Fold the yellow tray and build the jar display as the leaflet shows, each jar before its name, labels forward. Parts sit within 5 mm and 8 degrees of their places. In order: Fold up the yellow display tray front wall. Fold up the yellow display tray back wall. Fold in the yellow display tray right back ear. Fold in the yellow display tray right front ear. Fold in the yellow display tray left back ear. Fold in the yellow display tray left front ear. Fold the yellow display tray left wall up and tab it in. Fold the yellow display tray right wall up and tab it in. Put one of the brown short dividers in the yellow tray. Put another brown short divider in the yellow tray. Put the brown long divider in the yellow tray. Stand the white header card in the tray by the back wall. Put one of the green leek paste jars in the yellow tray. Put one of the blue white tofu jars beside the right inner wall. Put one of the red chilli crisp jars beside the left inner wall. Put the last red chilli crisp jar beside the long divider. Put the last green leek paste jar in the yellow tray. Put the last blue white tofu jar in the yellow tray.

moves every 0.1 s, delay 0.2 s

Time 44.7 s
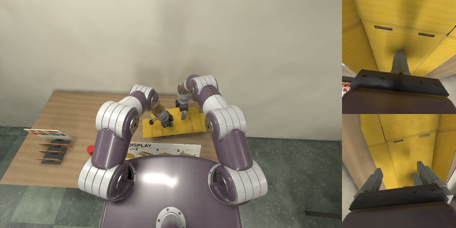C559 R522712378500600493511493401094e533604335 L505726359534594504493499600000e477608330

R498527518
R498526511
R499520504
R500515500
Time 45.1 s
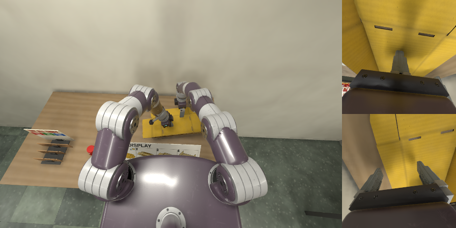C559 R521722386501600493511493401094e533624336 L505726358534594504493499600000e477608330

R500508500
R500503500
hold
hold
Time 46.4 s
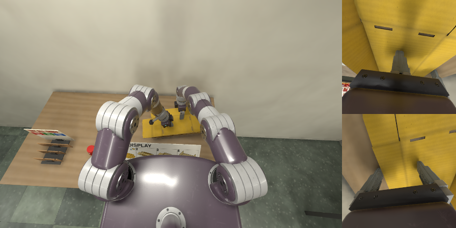C559 R521726384500600495511495401094e533625335 L505726358534594504493499600000e477608330

hold
L500510496
hold
hold
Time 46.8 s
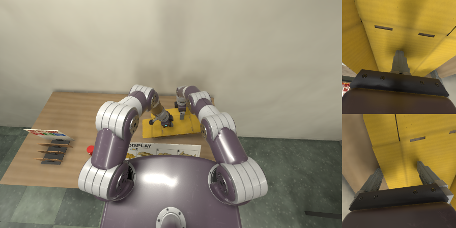C559 R522726384500600495511495401094e533624335 L505726358534594503493499600000e477608330

hold
R500501497
R500500500
R500501501
R500502502
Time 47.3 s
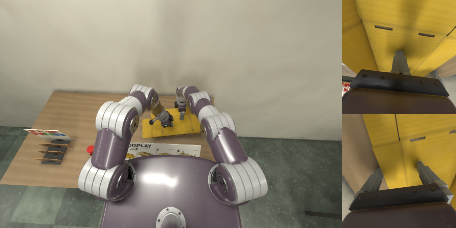C559 R521726384500600494511494401094e533625335 L505726358534594504493499600000e477608330

R500502502
hold
R500502499 L501511496
R501502496
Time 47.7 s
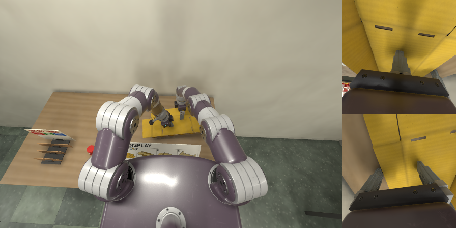C559 R521727385500600494511494401094e534628335 L505726359534594504493499600000e477608330

R501502494
R501502494
R501502494
hold
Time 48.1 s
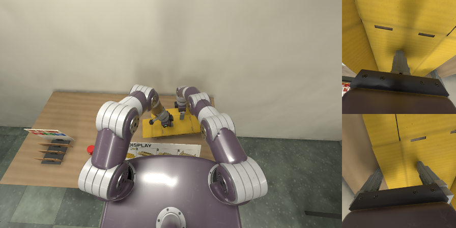C559 R522727384500600495511495401094e534625335 L505726359534594504493499600000e477608330

hold
L500510496
hold
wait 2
R501501494
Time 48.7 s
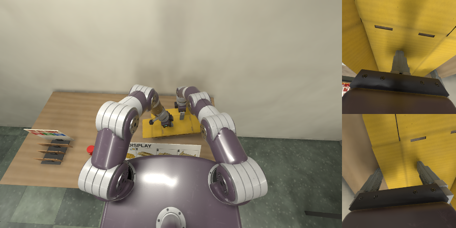C559 R522727384500600495511495401094e533625335 L505726358534594503493499600000e477608330

R501500493
R501499493
R500498493
R501498493
R501497492
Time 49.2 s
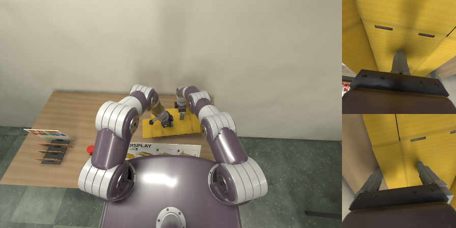C559 R522726383500600496511496401094e533623335 L505726358534594503493499600000e477608330

R501495492
R500493492
R500493492
R501492491
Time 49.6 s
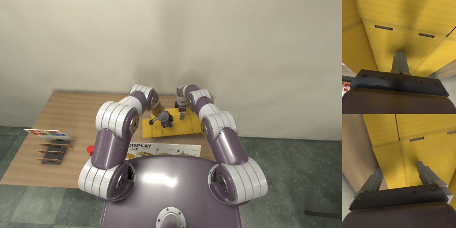C559 R522724383500600496510496401094e533620335 L505726358534594503493499600000e477608330

R501491490
R501491489
R501493489
R501493489
